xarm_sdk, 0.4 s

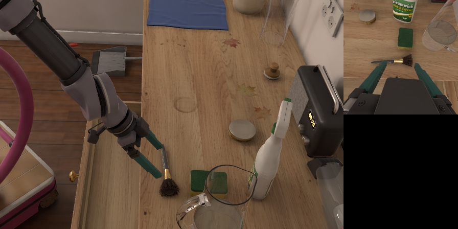R 365 -823 851, 39 -42 -82, -74 -68 -1, 80. Camera -123 -1244 1652, 55 44 -70, 68 -73 7
arm.set_servo_cartesian([364.9, -822.8, 851.2, -179.4, -34.8, -47.9])
arm.set_gripper_position(847)

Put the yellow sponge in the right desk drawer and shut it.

arm.set_servo_cartesian([406.8, -881.8, 835.5, -179.7, -31.0, -47.9])
arm.set_gripper_position(850)
